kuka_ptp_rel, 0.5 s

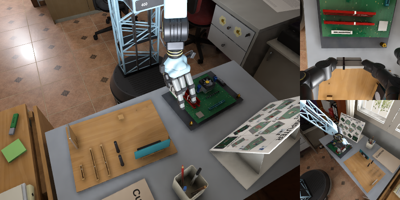R joints 10 36 -7 113 16 25 -33, 675 -160 878, 12 1 -99, 99 6 12, 47, tips 0 -37 175, 30 95 176, 0 33 177, -30 99 175. Torso joints 504. Camera 1146 -508 1552, -55 27 -79, 45 89 -1

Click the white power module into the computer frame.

PTP_REL {A1 -2.38, A2 2.53, A3 1.79, A4 3.41, A5 0.95, A6 -6.50, A7 1.87}
GRIP(32.4)
